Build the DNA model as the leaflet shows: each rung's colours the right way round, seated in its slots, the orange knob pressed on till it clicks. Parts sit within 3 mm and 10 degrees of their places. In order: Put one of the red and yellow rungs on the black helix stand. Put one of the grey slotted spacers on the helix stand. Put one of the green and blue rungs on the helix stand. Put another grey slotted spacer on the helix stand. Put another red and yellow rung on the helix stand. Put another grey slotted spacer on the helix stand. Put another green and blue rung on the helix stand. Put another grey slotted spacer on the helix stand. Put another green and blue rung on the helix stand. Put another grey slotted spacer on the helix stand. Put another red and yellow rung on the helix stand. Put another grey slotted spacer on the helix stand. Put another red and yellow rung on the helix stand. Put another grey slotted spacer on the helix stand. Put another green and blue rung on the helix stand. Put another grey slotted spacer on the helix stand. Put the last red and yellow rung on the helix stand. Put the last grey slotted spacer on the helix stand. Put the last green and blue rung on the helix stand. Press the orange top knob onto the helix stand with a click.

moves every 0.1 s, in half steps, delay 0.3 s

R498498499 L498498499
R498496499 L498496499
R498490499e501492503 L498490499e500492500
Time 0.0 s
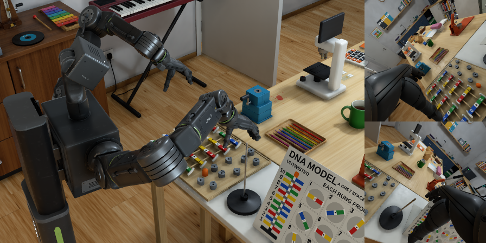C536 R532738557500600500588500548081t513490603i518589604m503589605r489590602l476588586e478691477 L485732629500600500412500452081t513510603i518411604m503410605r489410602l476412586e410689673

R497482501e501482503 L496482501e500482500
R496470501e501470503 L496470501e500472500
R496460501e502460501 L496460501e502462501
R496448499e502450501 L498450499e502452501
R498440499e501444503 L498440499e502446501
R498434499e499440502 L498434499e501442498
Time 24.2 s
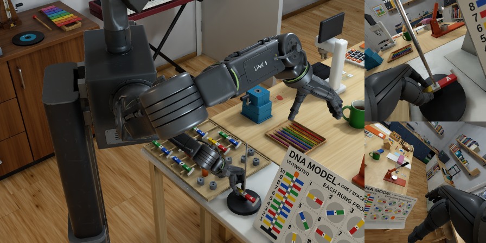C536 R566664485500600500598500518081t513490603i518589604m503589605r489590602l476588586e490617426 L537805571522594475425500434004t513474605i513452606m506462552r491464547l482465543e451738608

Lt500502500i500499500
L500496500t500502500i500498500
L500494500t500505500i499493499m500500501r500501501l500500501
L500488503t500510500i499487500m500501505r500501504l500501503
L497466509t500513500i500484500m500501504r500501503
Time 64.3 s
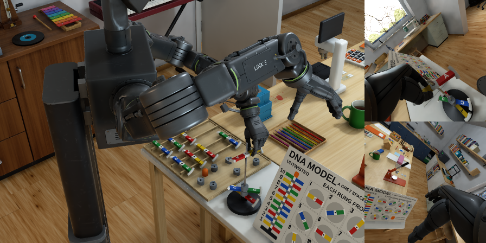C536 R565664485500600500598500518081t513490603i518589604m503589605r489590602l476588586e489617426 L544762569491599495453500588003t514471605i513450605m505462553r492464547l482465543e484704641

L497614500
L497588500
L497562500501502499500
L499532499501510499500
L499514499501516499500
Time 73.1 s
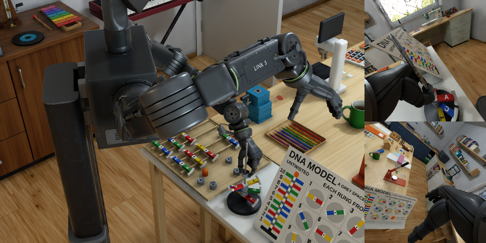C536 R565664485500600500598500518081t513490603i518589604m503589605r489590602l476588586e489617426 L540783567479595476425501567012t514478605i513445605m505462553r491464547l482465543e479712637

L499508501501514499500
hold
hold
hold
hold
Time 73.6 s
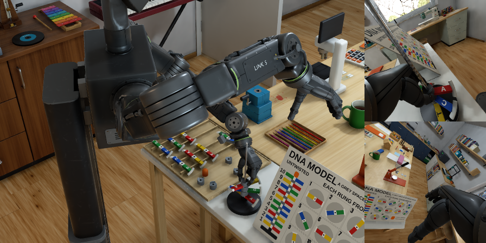C536 R565664485500600500598500518081t513490603i518589604m503589605r489590602l476588586e489617426 L540790567479595478429501570011t514477604i513445605m505462553r491464547l482465543e480715633

hold
L497498500t500494499i501506499
Lt499500500i500501500
L499498499t500501500i500499500
Lt500502500i500499500
Lt500502500i500498500
Lt500502500i500497500
L497494500t500507500i500492500m500501504r500500501l500501501
L499488501t499507500i500492500m500500505r500502505l500501504
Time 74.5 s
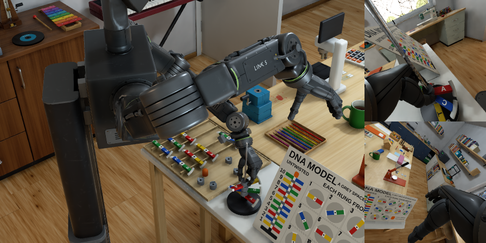C536 R565664485500600500598500518081t513490603i518589604m503589605r489590602l476588586e489617426 L540790567479595478430501571015t514480605i513443606m505462553r491464547l482465543e481715632

L504468507m500500505r500501504
L508452518500498500500m500500505l501501505
L499452551501486499500m500501504r500500502
L480466585501472499500m500501503l501501503
L445482613506456497500r500500502
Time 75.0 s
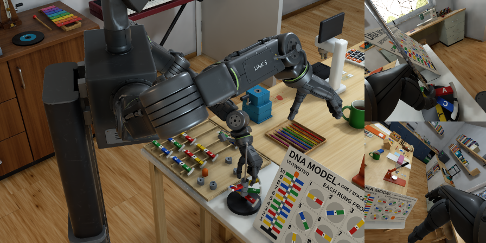C536 R565664485500600500598500518081t513490603i518589604m503589605r489590602l476588586e489617426 L541788568479595478430501571026t513487605i513434606m505463558r492466551l482466546e481715633

L413492624506446497500m500500501r500500502l500500501
L393498627507438496500
L384504625507436496500
L384512622507436496500r500501501
L383522621508436497500
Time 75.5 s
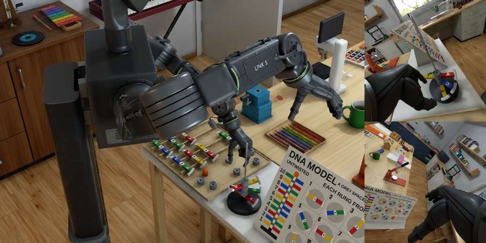C536 R566664485500600500598500518081t513490603i518589604m503589605r489590602l476588586e489617426 L535782584485596477417500556026t513487605i513434606m505464562r492466554l482468550e469707646

L386530620510436498500r500500501
L386538620510436498500
L387542622511436500500
L386546623510434501500
L385548625511434503500
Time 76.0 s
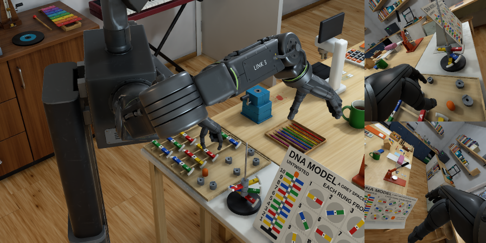C536 R565664485500600500598500518081t513490603i518589604m503589605r489590602l476588586e490617426 L513785608497597478401500514026t513487605i513433606m505464562r492466555l482467550e439700653

L383550626513432504500
L383550626511434505500
L386548620511436505500
L401540602509446505500
L422532580509458505500
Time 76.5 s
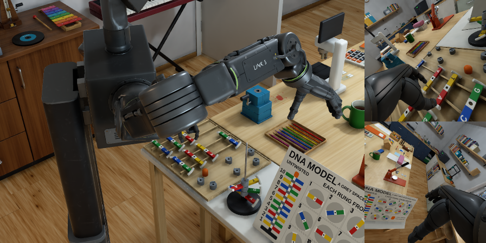C536 R565664485500600500598500518081t513490603i518589604m503589605r489590602l476588586e490617426 L491795635506599485406500466026t513487605i513433606m505464562r492466556l482467550e414701645

L449520548506472503500
L471512525
hold
L494502503501498501500
hold
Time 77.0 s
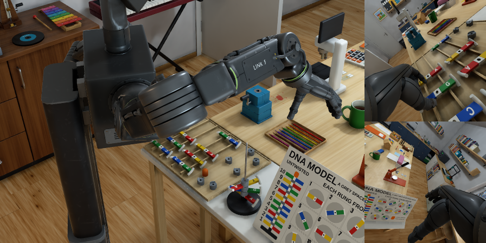C536 R565664485500600500598500518081t513490603i518589604m503589605r489590602l476588586e490617426 L475801652507599491420500439026t513487605i513433606m505464562r492466556l482467550e402705633

hold
hold
L500514497t499495500i499505500
L501528496
L500536497t500495500i500506500
L499532499t500495500i500507500
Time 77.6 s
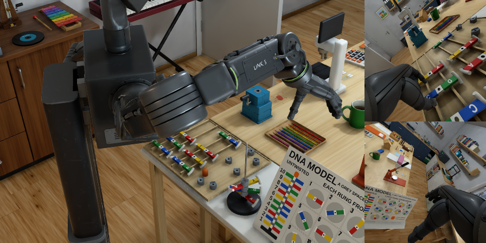C536 R565664485500600500598500518081t513490603i518589604m503589605r489590602l476588586e490617426 L474802653507599492422500438026t513487605i513433606m505464562r492466556l482467550e401705632

L499524499t500495500i500507500
L499516499t500495500i500507500
Lt500495500i501508500
Lt500495500i501508500
Lt500495500i501508500
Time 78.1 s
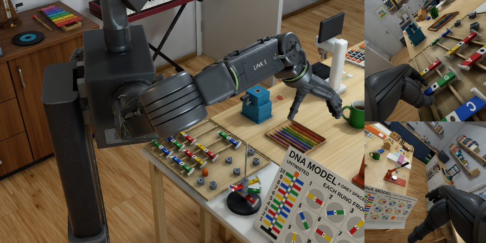C536 R565664485500600500598500518081t513490603i518589604m503589605r489590602l476588586e490617426 L474807652507599492421500438016t513481605i513442606m505464562r492466556l482467550e403710629

Lt500494500i501508499
Lt500496499i501506498
Lt501491497i502510496m500500498r500500498l500499499
Lt501486495i502513494m500500497l501500498
L499494499r500500497l501500498
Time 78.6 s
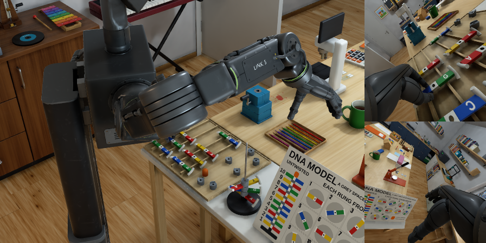C536 R565664485500600500598500518081t513490603i518589604m503589605r489590602l476588586e490617426 L474809652507599492421500438005t513475605i513451607m505464562r492466556l482467550e404711629

L500470500500502500500m500500497l501500498
L503440494500508500500t502488496r500500498l500500498
L525412468500522500500m500500497r500500498l500500498
L551398435500534500500e506422569
L577394407500544500500m500500497r500500498l500500498e530428578
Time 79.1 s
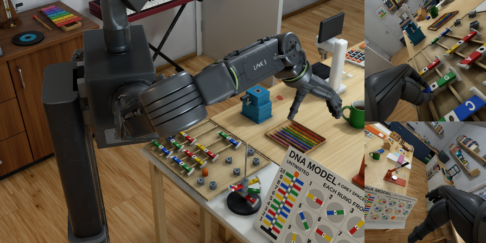C536 R565664485500600500598500518081t513490603i518589604m503589605r489590602l476588586e490617426 L474808652507599492421500438003t512474605i513453606m505463559r492466553l483467548e403710629

L592398389500548500500
L597402380497550500500m500500498r500500498l500499498
L599406376497552500500
L600406377497552500500
L599406379499552501500i502512496m500499499r500499499l500499499
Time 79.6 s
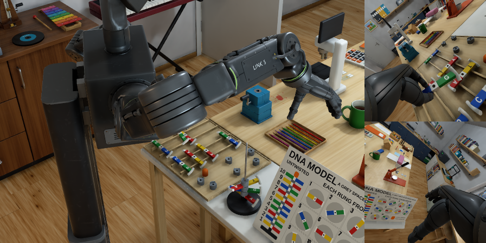C536 R565664485500600500598500518081t513490603i518589604m503589605r489590602l476588586e490617426 L483791643505600492412500453004t512474604i513453605m505463555r492466550l482467545e405697641

L599404379500552500500
L596402379500552500500
L597402377499552499500
L597402377497552500500t502487496m500500499r500499499
L599402376497554500500
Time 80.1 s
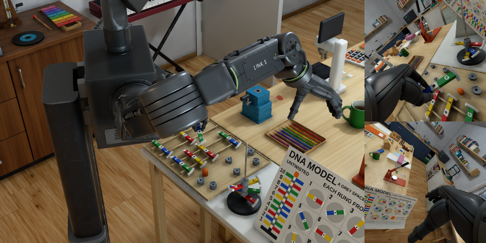C536 R565664485500600500598500518081t513490603i518589604m503589605r489590602l476588586e490617426 L503772619501600490401500486004t512474604i513453606m505463554r492466548l482466543e424693653

L600404374497554500500
L603416371499554499500
L601432373499552499500
L589456386499544499500
L570478406499532499500
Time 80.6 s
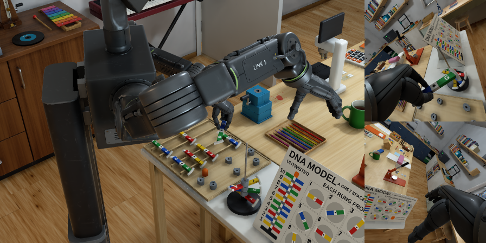C536 R565664485500600500598500518081t513490603i518589604m503589605r489590602l476588586e490617426 L525752592497599490403499524004t513474604i513452606m505462553r492465547l482465543e445706650

L542492441499520499500
L520498470
hold
hold
hold
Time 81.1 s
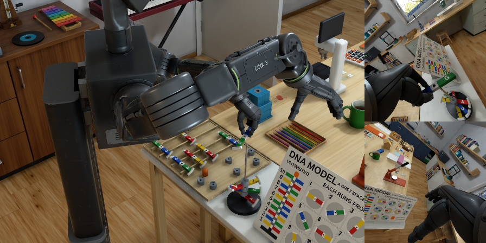C536 R566665485500600500598500518081t513490603i518589604m503589605r489590602l476588586e489617426 L542744572494599491413499549004t513474604i513452606m505462552r492465547l482465543e470716638

hold
L500504500501502499500
L500506500501504499500
L499510501
L499510501500502500500
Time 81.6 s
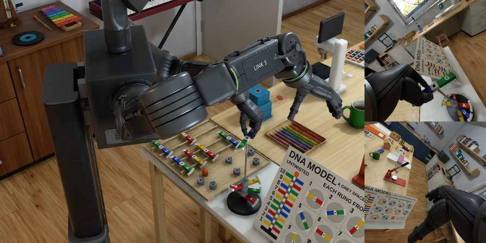C536 R565664485500600500598500518081t513490603i518589604m503589605r489590602l476588586e489617426 L543744570495599491414500551004t513474604i513452606m505462552r492465547l482465543e472716637

L499516501
L499518501
L499516501
hold
hold
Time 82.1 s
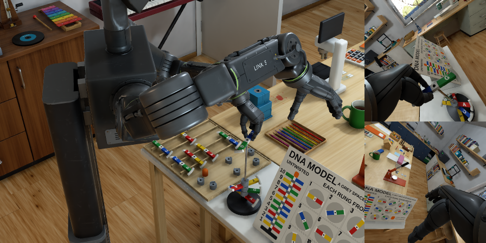C536 R565664485500600500598500518081t513490603i518589604m503589605r489590602l476588586e489617426 L543746570495599491415500553004t513474604i513452606m505462552r492465547l482465543e471717637

hold
hold
L497498500
hold
hold
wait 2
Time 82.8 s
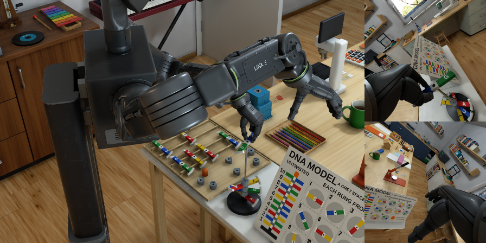C536 R565664485500600500598500518081t513490603i518589604m503589605r489590602l476588586e489617426 L543748570495599491415500552004t513474604i513452606m505462552r492465547l482465543e471717636

hold
hold
L497508500
L497522500
L497550500
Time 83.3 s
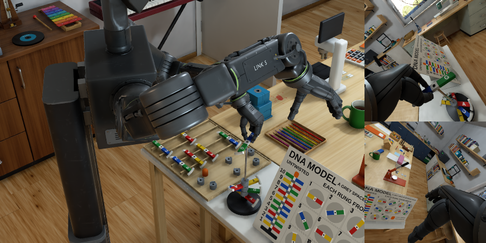C536 R565664485500600500598500518081t513490603i518589604m503589605r489590602l476588586e489617426 L543748570495599491415500552004t513474604i513452606m505462552r492465547l482465543e471717636

L497574500
L496596499
L497608500
L497614500
L496616499
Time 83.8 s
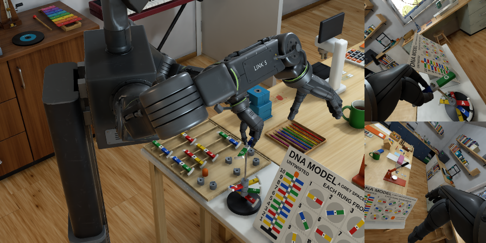C536 R565664485500600500598500518081t513490603i518589604m503589605r489590602l476588586e489617426 L543753570495599491415500552004t513474604i513452606m505462552r492465547l482465543e469719635

L497608500
L496598502t501488497r499499499
L496574502
L497552503
L496528502
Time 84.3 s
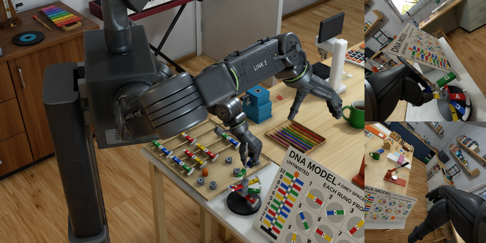C536 R565664485500600500598500518081t513490603i518589604m503589605r489590602l476588586e489617426 L543777570494599491415500553004t513474604i513452606m505462552r492465547l482465543e466724630

hold
hold
hold
hold
Lt500494499i501507498
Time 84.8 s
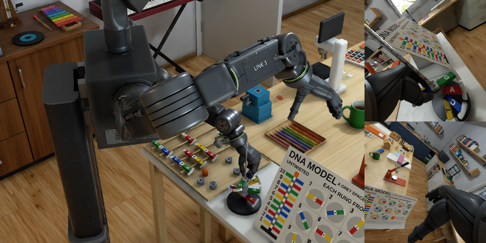C536 R565664485500600500598500518081t513490603i518589604m503589605r489590602l476588586e489617426 L543787570495599491415500553004t513474605i513452606m505462552r491464547l482465543e465726627

L499498501t499500500i500501500
Lt500501500i500499500
Lt500501500i500499500
Lt500502500i500498500
L497498500t500503500i499497500
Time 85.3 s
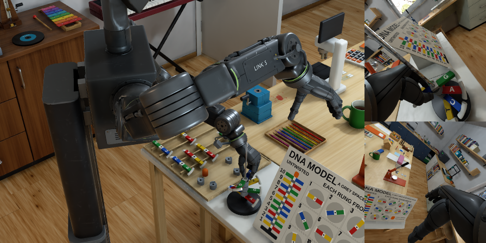C536 R565664485500600500598500518081t513490603i518589604m503589605r489590602l476588586e489617426 L543787570495599491415500552005t513475605i513451606m505462552r491464547l482465543e465727627

L497494500t500508499i499490499m500501504r500501503l500500502
L497488500t500512499i499486499l500501503
L499468504t500512500i500486499m500501506r500502506l500502505
L497450511500502500500t500506500m500500504r500500503
L480446536496508502500m500500505r500500503l500500502
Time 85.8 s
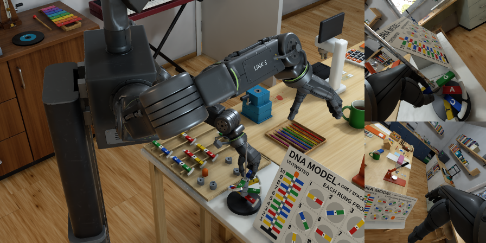C536 R565664485500600500598500518081t513490603i518589604m503589605r489590602l476588586e489617426 L543787570495599491415500552012t512479605i513447606m506463553r491464547l482465543e465726627

L454456561493518504500l501500501
L417486570490532507500r500500502l501500501
L387516567488546510500l501500501
L374552557485554513500l500500501
L375580550485556516500r500501501l500500501
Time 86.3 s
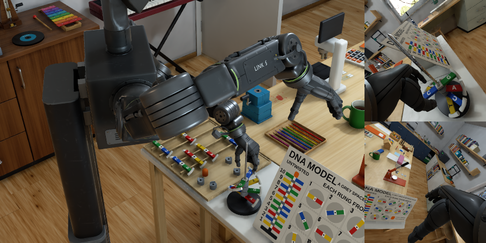C536 R566664485500600500598500518081t513490603i518589604m503589605r489590602l476588586e489617426 L540779575494599490417500555028t512489604i513433605m506464561r491465553l482467548e463722634

L382598546486556517500
L391602540486554517500
L407590531489546514500
L428568523492536512500
L455542515496522507500
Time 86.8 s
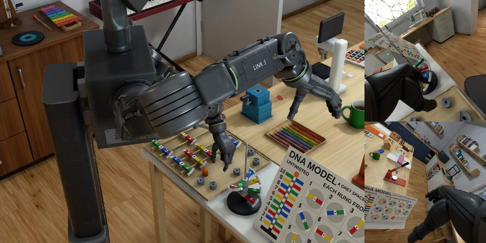C536 R565664485500600500598500518081t513490603i518589604m503589605r489590602l476588586e489617426 L517789586481597487441500581028t512489604i513433605m506463562r491466555l482467550e456714644

hold
hold
hold
hold
L497518500500502500500t500497500i500503500
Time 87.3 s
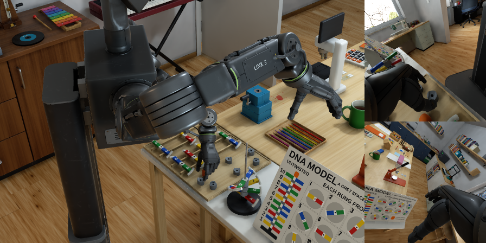C536 R565664485500600500598500518081t513490603i518589604m503589605r489590602l476588586e489617426 L503802591470595487461501592028t512489604i513433605m506463562r491466555l482467550e455717641

L497534500t500495500i500505500
L497542500t500495500i500505500
L499536499t500495500i500505500
L499524499t500496500i500505500
L500514500503500500500t500496500i500505500
